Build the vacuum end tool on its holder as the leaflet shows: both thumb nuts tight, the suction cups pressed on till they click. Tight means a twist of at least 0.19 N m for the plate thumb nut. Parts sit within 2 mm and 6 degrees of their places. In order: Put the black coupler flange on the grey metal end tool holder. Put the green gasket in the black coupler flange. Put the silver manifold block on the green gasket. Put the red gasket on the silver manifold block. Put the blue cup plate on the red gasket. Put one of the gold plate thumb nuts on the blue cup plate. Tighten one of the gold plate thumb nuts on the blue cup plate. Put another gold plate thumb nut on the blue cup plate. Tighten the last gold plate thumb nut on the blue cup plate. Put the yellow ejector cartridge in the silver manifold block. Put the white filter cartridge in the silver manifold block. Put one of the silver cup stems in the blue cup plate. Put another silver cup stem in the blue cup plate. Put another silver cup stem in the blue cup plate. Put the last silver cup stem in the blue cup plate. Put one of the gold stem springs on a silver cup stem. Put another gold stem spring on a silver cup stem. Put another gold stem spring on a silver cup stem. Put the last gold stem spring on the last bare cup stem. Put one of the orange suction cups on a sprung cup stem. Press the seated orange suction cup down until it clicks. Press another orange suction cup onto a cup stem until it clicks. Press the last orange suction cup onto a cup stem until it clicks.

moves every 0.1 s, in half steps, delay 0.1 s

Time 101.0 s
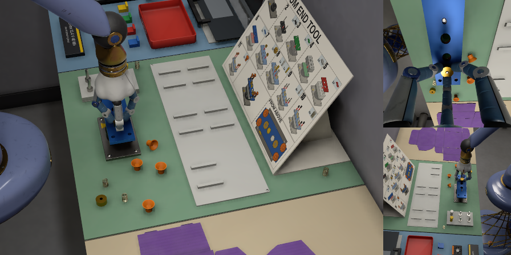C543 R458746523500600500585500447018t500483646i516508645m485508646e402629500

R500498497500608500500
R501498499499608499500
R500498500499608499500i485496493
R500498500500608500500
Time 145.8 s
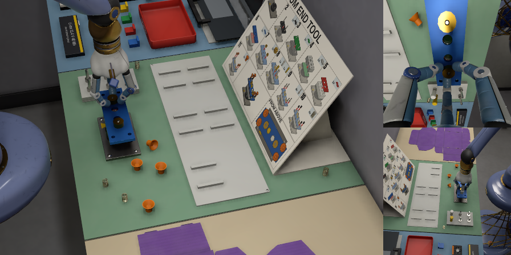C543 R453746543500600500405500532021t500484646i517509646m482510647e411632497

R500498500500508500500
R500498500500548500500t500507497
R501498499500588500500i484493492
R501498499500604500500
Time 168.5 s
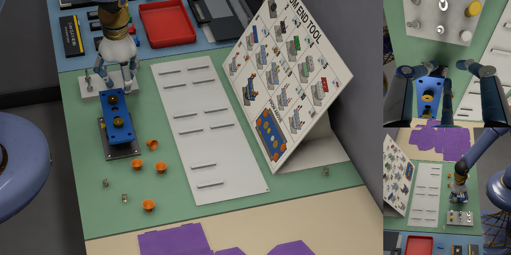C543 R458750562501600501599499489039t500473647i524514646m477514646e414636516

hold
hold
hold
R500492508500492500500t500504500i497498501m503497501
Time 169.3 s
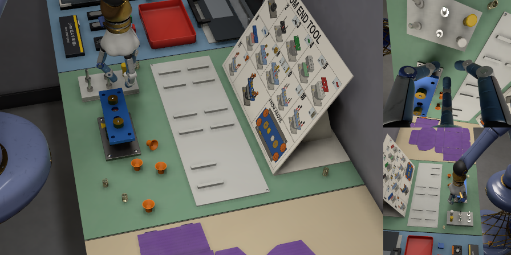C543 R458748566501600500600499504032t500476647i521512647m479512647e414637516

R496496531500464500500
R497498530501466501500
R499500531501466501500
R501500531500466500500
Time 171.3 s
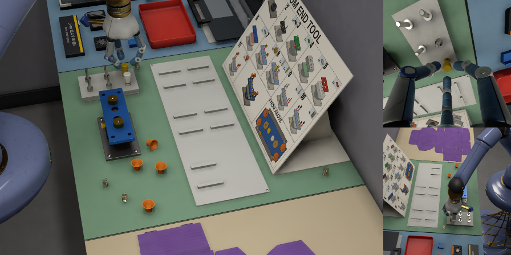C543 R457754589500600501560499580030t500477647i520511647m480512647e425647527

Rt500505500m505497500
Rt500505500i495497500m506497500
Rt500505500i495497500m506497500
Rt500505500i495497500m506497500
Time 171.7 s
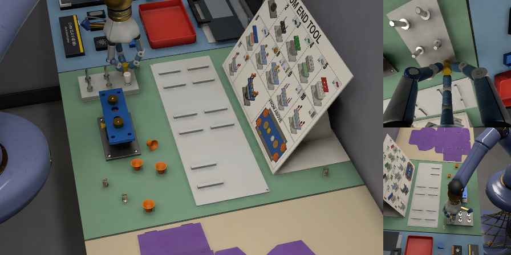C543 R457756589500600501560499580017t500484647i514508647m486508648e426649528

Rt500502499i497498498m504498498
Rt500505497i492496495m508495495
Rt500507496i490494494m509494494
Ri491495495
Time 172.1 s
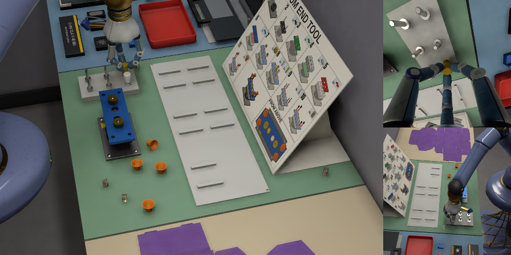C543 R457756589500600501560499580015t500484647i513507647m487508647e426649528

Rt500506497
hold
hold
R499482499
R500464497
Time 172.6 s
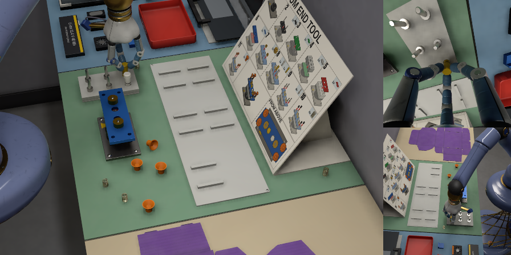C543 R457755589500600501560499580014t500484646i513507647m487507647e426649528

R500450494500490500500
R500440489500478500500
R499436472499470501500
R497434453499466501500e479468449
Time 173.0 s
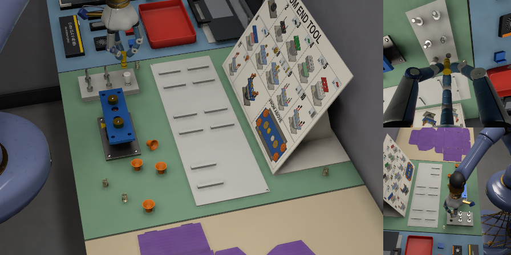C543 R457743587500600501551499586014t500484646i513507647m487507647e423644524

R494444438499464501500
R495458428499464501500
R498470419499464501500
R498480414499462501500
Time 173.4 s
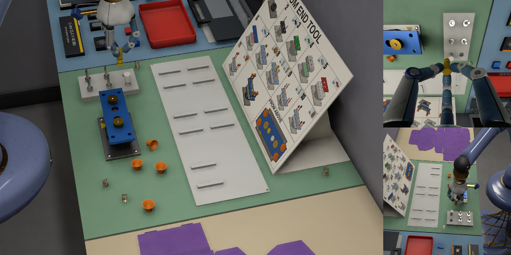C543 R456732571500600501522499597014t500484646i513507647m487507647e414635509

R498488414499462501500
R496490418499464501500
R496492418499464501500
R497496421499464501500
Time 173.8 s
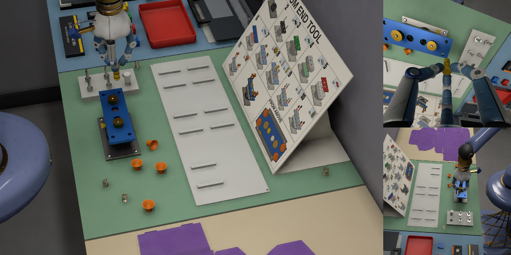C543 R455729554499600501497499600014t500484646i513507647m487507647e406631502

R497506427497466500500
R497518435497470500500
R497528459499482501500
R498532482499494501500
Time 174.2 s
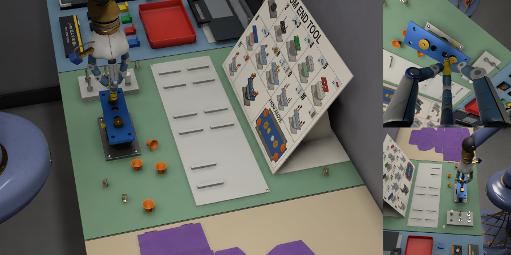C543 R454733538499600500473499596014t500484646i513507647m487507647e398628498

R500522494
hold
hold
hold
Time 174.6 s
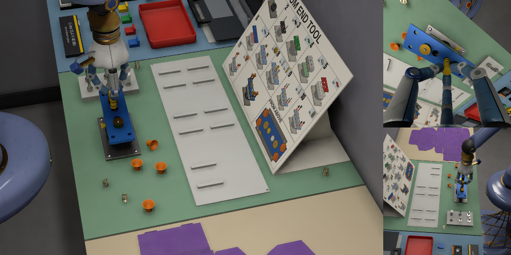C543 R454736538499600500472500596014t500484646i513507647m487507647e399628498

R503504503
R503510503501500499500
R501514501
R500512500
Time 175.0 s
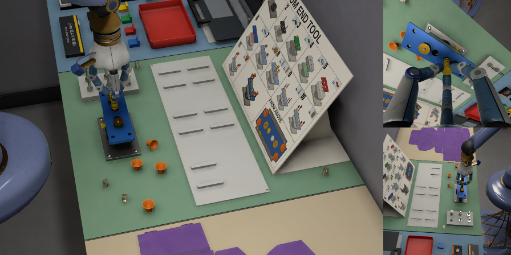C543 R454737538499600500472500596014t500484646i513507647m487507647e400629498

R501506499
R501502499
hold
hold
R499508501
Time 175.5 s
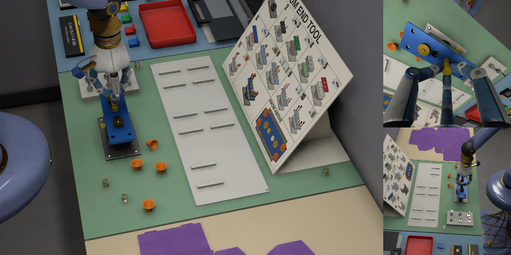C543 R455739538499600500472500596014t500484646i513507647m487507647e402629498

R497516500
R499522499
R500524497
R500524497
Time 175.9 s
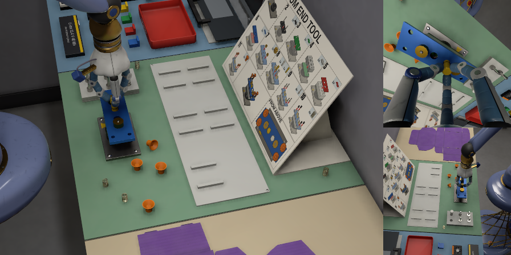C543 R454742538499600500472500596014t500484646i513507647m487507647e404630498

R500520500t500505498i495497498m505497497
R500510500t500502499i498499499m502499499
Rt500500499i500500499m501500500
Rt500499500i500500499m500500499
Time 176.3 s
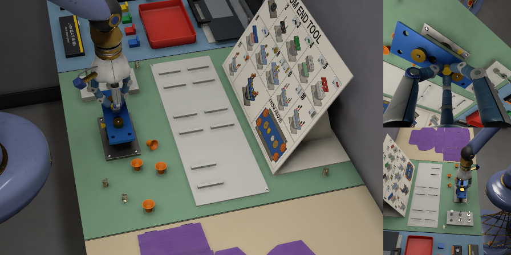C543 R454746538499600500472500596015t500484646i513508647m487507647e407631498

Rt500499499i501500499m499500499
Rt500498500i501501500
Ri501501500m499501500
Rm499501500
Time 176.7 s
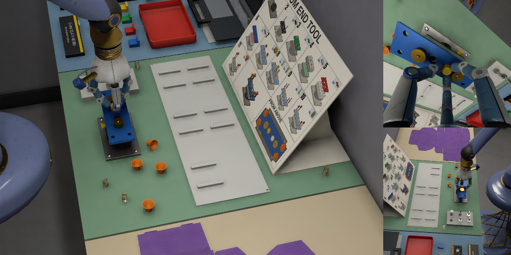C543 R454746538499600500472500596018t500482646i515508646m486508646e407631498

Ri501500500m498501500
Ri501501500m498501500
Ri501501500
hold
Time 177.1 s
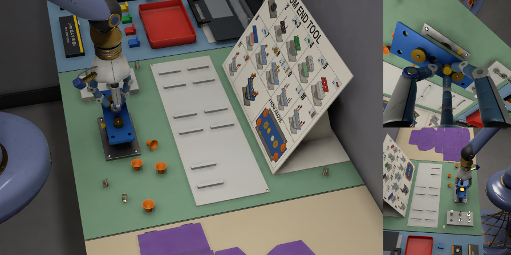C543 R454746538499600500472500596021t500481646i516509646m484509646e407631498

R500490503t500499500
R500472503i501500500
R502464515t500496500i504502500m497502500
R505470542
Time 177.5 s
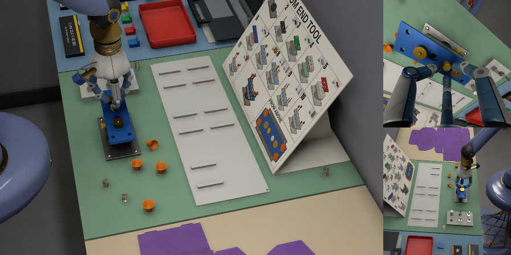C543 R454742539499600500472500596022t500481646i516510646m483509646e405630498

R509484568
R511500586
R511512594
R513518596
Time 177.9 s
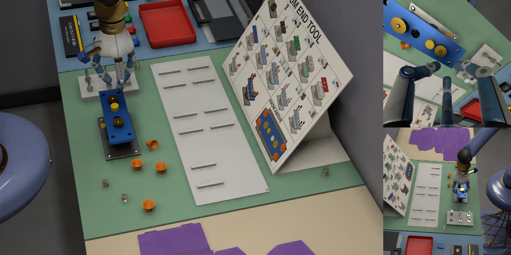C543 R456740555499600500472500596029t500477646i520511646m481511646e410632502

R511522594
R508530592
R505538575
R503542547
